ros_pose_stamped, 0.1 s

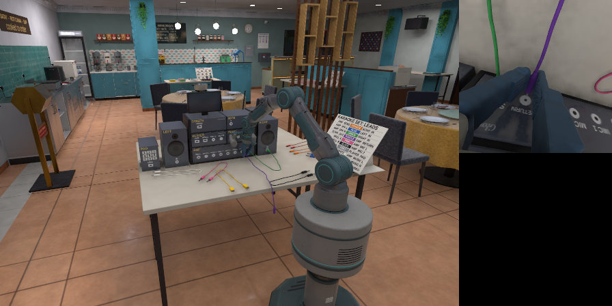R 675 239 843, 27 4 -96, -15 99 0, 10. Base. Camera -973 705 1511, 91 -20 -36, -22 -98 -1
pose: {position: {x: 0.6748, y: 0.2393, z: 0.8433}, orientation: {x: -0.076, y: 0.987, z: 0.009, w: 0.139}}
gripper: {position: 0.0101}
base: {forward: 0.0000, left: 0.0000, turn_left: 0.000}

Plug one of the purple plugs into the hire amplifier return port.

pose: {position: {x: 0.6757, y: 0.2398, z: 0.8435}, orientation: {x: -0.076, y: 0.987, z: 0.009, w: 0.139}}
gripper: {position: 0.0059}
